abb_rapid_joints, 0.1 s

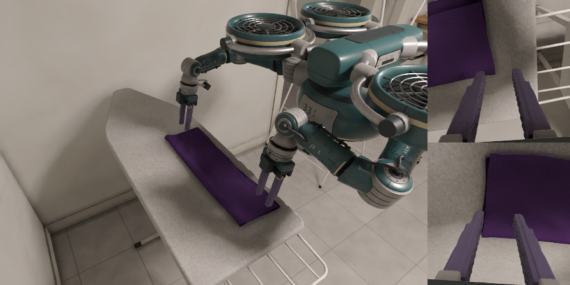R joints 76 81 -78 92 -94 78 -169, 345 -419 943, 19 -1 -98, 1 100 0, 38. L joints 82 24 -73 105 75 -102 71, 358 66 993, 20 -1 -98, 10 99 1, 34. Torso joints 562. Camera 756 437 1585, -43 -67 -61, -84 54 0
T_ROB_R: MoveAbsJ [76.4,81.4,-78.1,91.8,-94.3,78.0,-168.6], vmax, fine, tool0;
T_ROB_R: g_MoveTo 38.3;
T_ROB_L: MoveAbsJ [82.5,24.2,-73.1,104.9,75.5,-102.0,70.6], vmax, fine, tool0;
T_ROB_L: g_MoveTo 34.1;
Set_torso [562.4];

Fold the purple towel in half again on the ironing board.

T_ROB_R: MoveAbsJ [76.4,80.8,-78.1,90.8,-94.2,78.6,-170.0], vmax, fine, tool0;
T_ROB_L: MoveAbsJ [86.6,31.3,-73.9,105.4,80.7,-100.7,63.5], vmax, fine, tool0;
